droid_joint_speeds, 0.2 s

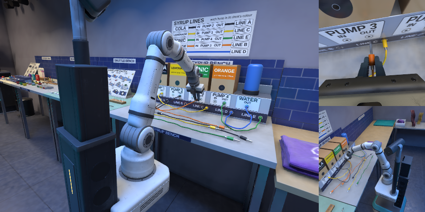R joints -6 15 100 -2 35 3, 658 57 112, 50 3 -87, 7 -100 1, 14. Torso joints 331. Base. Camera -331 -458 348, 72 64 -27, 67 -74 4

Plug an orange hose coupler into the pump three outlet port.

[0.08, 0.11, -0.09, 0.29, 0.00, -0.52, 1.00, 0.000, 0.000, 0.000, 0.00]
